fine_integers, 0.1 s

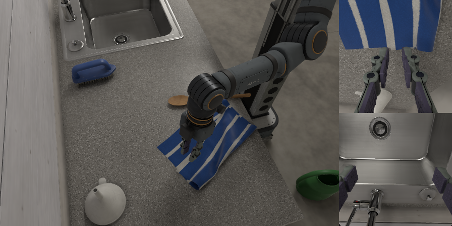R 641 -215 160, 0 0 -100, 0 100 0, 106. L 551 528 79, 16 14 -98, -45 89 6, 20. Camera 692 818 765, -15 -53 -84, -96 28 0
64145,-21522,15959,1,-31411,33,10593,55119,52810,7893,-6671,28751,1560,2002

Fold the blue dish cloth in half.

64109,-21582,15959,-7,-31409,9,10600,57235,54530,6807,-6883,28726,660,2002
